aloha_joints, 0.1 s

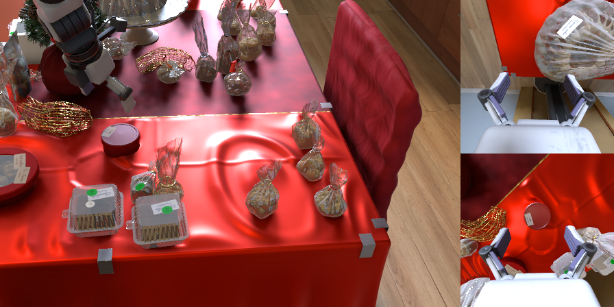R joints 104 2 69 -36 -21 -112, 711 -312 135, 28 -21 -94, -61 -79 0, 96. L joints 122 0 99 0 -23 0, 562 249 201, 0 0 -100, 0 -100 0, 96. Torso joints 770. Camera -168 -434 704, 77 -11 -63, -11 -99 4
[2.132, 0.001, 1.721, -0.003, -0.407, 0.002, 1.00, 1.810, 0.035, 1.205, -0.629, -0.365, -1.957, 1.00, 0.770]

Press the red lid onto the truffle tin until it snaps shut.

[2.131, 0.001, 1.721, -0.003, -0.406, 0.002, 1.00, 1.817, 0.034, 1.206, -0.613, -0.376, -1.971, 1.00, 0.770]
